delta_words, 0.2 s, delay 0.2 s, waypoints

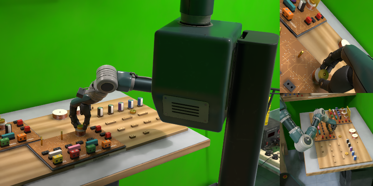R -181 647 1339, -1 100 0, -80 0 61, 18, tips 14 29 124, 24 61 126, 7 62 125, -10 42 56, -22 42 51. Base. Camera 705, 2 36 93, 100 -4 0

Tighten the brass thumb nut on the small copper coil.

R near 1 cw 26 tipright 1 close 14t504519494i498491497m499491496r500500500l500500500 B499500500
